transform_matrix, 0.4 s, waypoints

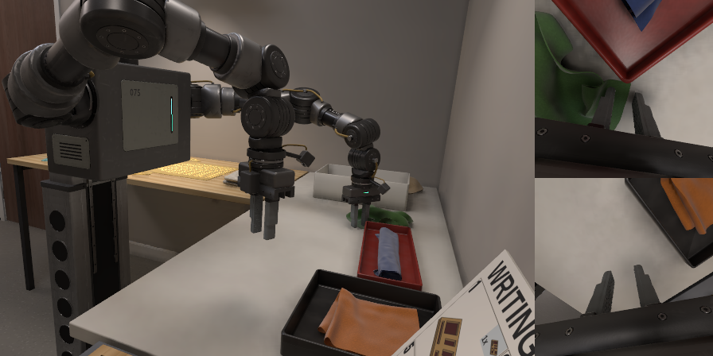R 533 -178 923, 0 0 -100, 87 -49 0, 30. L 649 344 793, 3 3 -100, -74 -67 -4, 26. Base. Camera 771 -760 1161, -36 91 -22, 92 38 5
right matrix: 0.487 0.874 0.002 0.533 0.874 -0.487 0.002 -0.178 0.002 0.001 -1.000 0.923; gripper: 0.030
left matrix: 0.670 -0.741 0.032 0.649 -0.742 -0.670 0.031 0.344 -0.001 -0.045 -0.999 0.793; gripper: 0.026
base: 0.000 0.000 0.000

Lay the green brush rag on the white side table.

right matrix: 0.487 0.874 0.001 0.534 0.874 -0.487 0.001 -0.178 0.002 0.001 -1.000 0.922
left matrix: 0.670 -0.741 0.040 0.650 -0.742 -0.669 0.040 0.346 -0.003 -0.057 -0.998 0.792; gripper: 0.016
